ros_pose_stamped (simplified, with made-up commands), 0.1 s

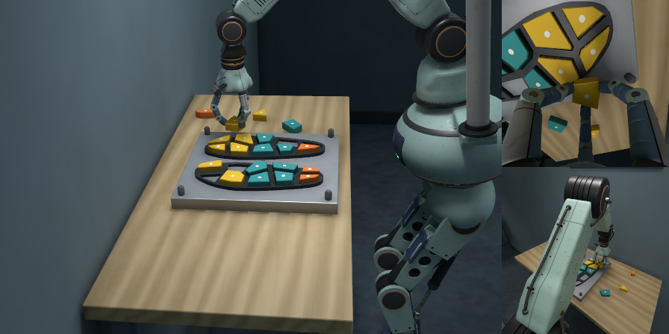R 510 115 83, 0 -1 -100, 63 -77 0, 38, tips 0 -27 145, 26 14 146, -22 13 145. Base. Camera 240 1673 784, 13 -87 -47, -99 -13 -4
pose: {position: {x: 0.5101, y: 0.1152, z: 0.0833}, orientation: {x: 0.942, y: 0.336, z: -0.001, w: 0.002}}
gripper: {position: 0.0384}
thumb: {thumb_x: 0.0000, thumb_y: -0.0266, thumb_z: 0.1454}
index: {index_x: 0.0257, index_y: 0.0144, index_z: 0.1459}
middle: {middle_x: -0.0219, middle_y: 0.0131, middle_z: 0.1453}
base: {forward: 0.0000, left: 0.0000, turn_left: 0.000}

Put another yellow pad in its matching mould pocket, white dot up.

pose: {position: {x: 0.5011, y: 0.1695, z: 0.0834}, orientation: {x: 0.986, y: 0.164, z: 0.001, w: -0.002}}
gripper: {position: 0.0235}
thumb: {thumb_x: 0.0000, thumb_y: -0.0028, thumb_z: 0.1345}
index: {index_x: -0.0063, index_y: -0.0036, index_z: 0.1269}
middle: {middle_x: 0.0059, middle_y: -0.0032, middle_z: 0.1284}
base: {forward: 0.0000, left: 0.0001, turn_left: 0.000}
